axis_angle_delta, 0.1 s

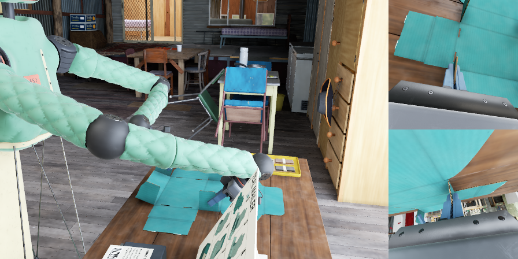R 824 -69 37, -73 -4 -68, 5 -100 1, 2. L 602 154 47, 58 3 -81, 5 -100 0, 3. Base. Camera 1018 -1161 646, -22 93 -30, 97 23 1

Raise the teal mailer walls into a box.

right position: -0.1 0.0 -0.1; rotation: 0.20 -0.98 0.00 0.6; gripper: 0.0
left position: 0.8 0.0 -0.2; rotation: -0.09 1.00 0.00 10.5; gripper: 0.0
base: 0.0 0.0 0.0
